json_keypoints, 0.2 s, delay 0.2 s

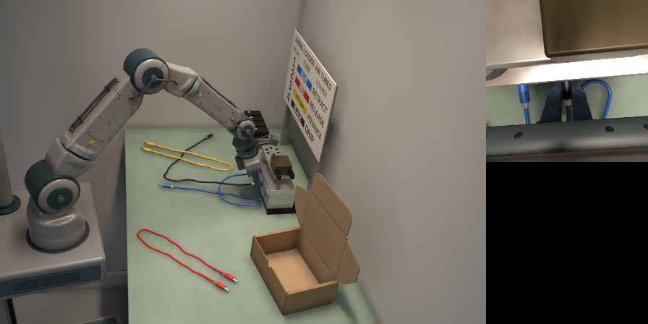R 675 70 916, 33 -5 -94, -16 -99 0, 11. Base. Camera 67 -1159 1913, 34 76 -56, 93 -34 10
{"arm": {"points": [634.9, 76.5, 1028.8, 677.6, 85.6, 916.0, 672.5, 54.5, 915.9]}, "base": [0.0, 0.0, 0.000]}

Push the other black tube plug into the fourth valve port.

{"arm": {"points": [632.9, 77.3, 1030.0, 676.1, 94.7, 916.8, 668.3, 46.9, 916.8]}, "base": [-0.5, 0.0, 0.001]}
